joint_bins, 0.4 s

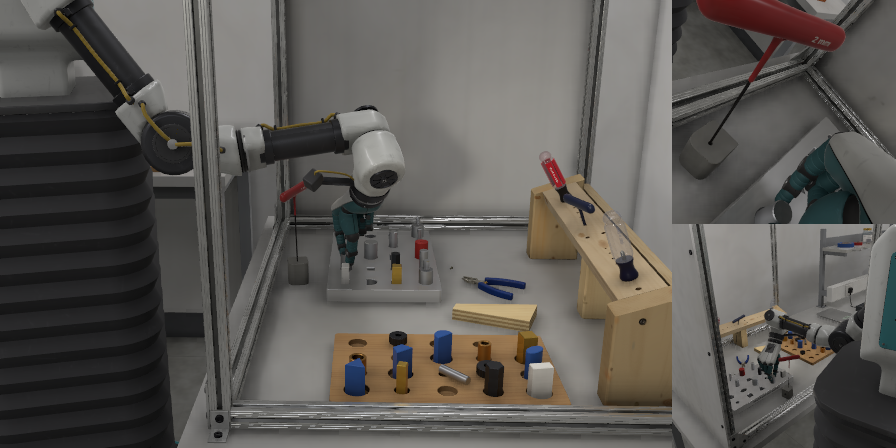R joints 28 10 69 47 -101 -92, 470 -203 830, -1 3 -100, -9 100 3, 6, tips 15 33 124, 15 63 125, 7 45 62, -10 42 56, -22 41 51. Torso joints 439. Base. Camera 170 -1442 1315, 21 92 -32, 97 -22 -1

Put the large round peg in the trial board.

128 128 128 128 128 128 38 127 112 132 126 144 132 128 128 128 128 128 128 128 128 128 128 128 128 128
